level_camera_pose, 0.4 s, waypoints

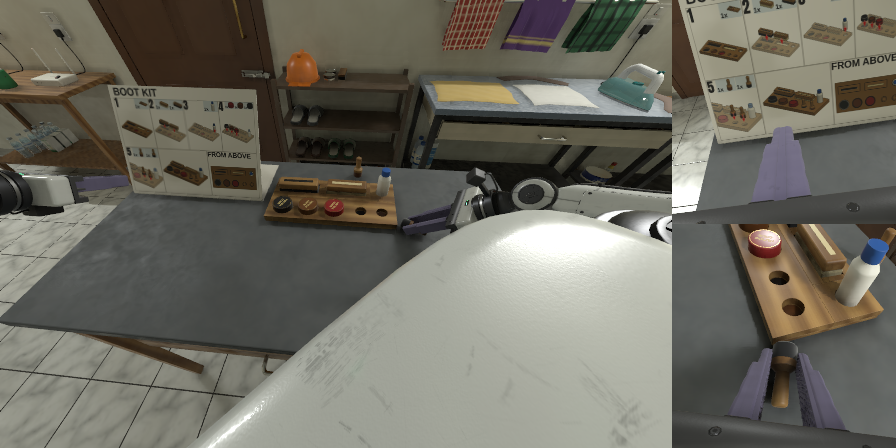R 202 453 395, -60 71 36, 52 0 86, 29. L -499 322 415, 8 54 84, 100 0 -9, 0. Base. Head -40 49. Camera 1276, 0 75 66, 100 0 0
R551613349440571536552500586029 L375581354508554584600500491000 B500500500 E500500

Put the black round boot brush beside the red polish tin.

R550610349444575535550498586025
